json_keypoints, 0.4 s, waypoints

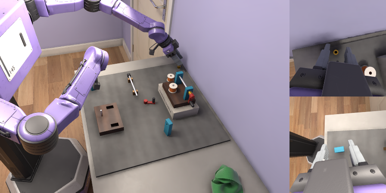R 356 115 124, -33 56 -76, 87 50 -1, 54. L 767 330 62, 64 0 -77, 0 -100 0, 40. Base. Camera 635 -656 790, -3 69 -72, 100 8 3
{"right": {"points": [395.2, 48.5, 215.6, 323.9, 96.8, 124.1, 388.0, 133.8, 123.7]}, "left": {"points": [690.5, 329.9, 154.6, 766.7, 299.5, 62.1, 767.0, 359.5, 62.1]}, "base": [0.0, 0.0, 0.000]}

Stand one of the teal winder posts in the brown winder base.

{"right": {"points": [392.8, 48.0, 173.1, 323.1, 96.7, 80.7, 387.5, 133.1, 80.9]}, "left": {"points": [690.1, 330.7, 124.2, 767.3, 300.3, 32.5, 767.5, 360.2, 32.3]}}
